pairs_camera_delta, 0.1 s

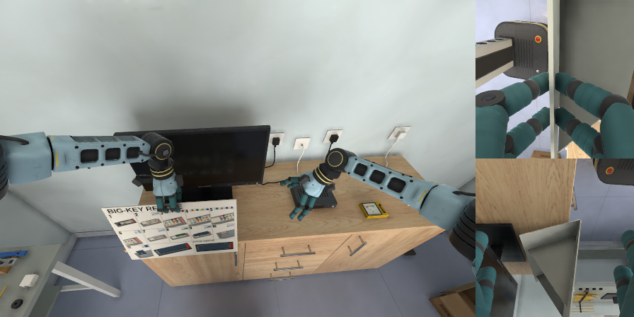R 192 146 698, -50 63 59, 8 71 -69, 112, tips 19 -66 131, 19 66 131, -19 66 131, -19 -66 131. L -211 158 629, 1 85 53, -6 -53 85, 0, tips 19 5 130, 19 -8 130, -19 -7 131, -19 5 130. Base. Head 0 46. Camera 1635, 0 -69 -72

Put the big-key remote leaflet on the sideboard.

R: position x=+0 y=+0 z=+0 index index_x=+0 index_y=+0 index_z=+0 ring ring_x=+0 ring_y=+0 ring_z=+0 | L: position x=-1 y=-3 z=+2 thumb thumb_x=+0 thumb_y=-18 thumb_z=-10 index index_x=+0 index_y=+30 index_z=-21 middle middle_x=+0 middle_y=+30 middle_z=-20 ring ring_x=+0 ring_y=-24 ring_z=-15 | base forward=+0 left=+0 turn_left=+0.0
